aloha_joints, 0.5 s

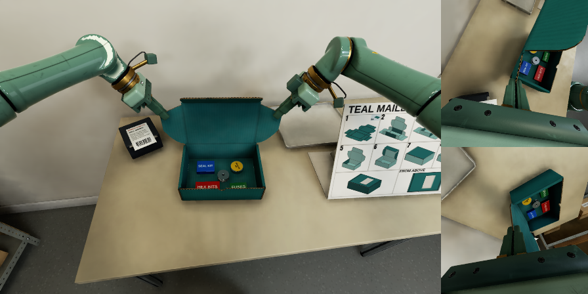R joints 82 33 -77 62 -100 88 -78, 602 -170 209, 2 53 -85, -97 22 11, 2. L joints 86 35 -85 65 135 -82 -28, 597 167 209, 3 -53 -85, -97 -23 11, 2. Torso joints 357. Base. Head 0 50. Camera 137 0 609, 64 0 -77, 0 -100 0
[1.502, 0.606, -1.491, 1.132, 2.352, -1.428, -0.485, 0.02, 1.432, 0.580, -1.344, 1.084, -1.744, 1.530, -1.364, 0.02, 0.357, 0.000, 0.000, 0.000, 0.001, 0.874]

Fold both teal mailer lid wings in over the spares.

[1.554, 0.725, -1.587, 1.450, 2.081, -1.177, -0.034, 0.00, 1.381, 0.705, -1.314, 1.419, -1.898, 1.349, -0.768, 0.00, 0.357, 0.000, 0.000, 0.000, 0.001, 0.873]
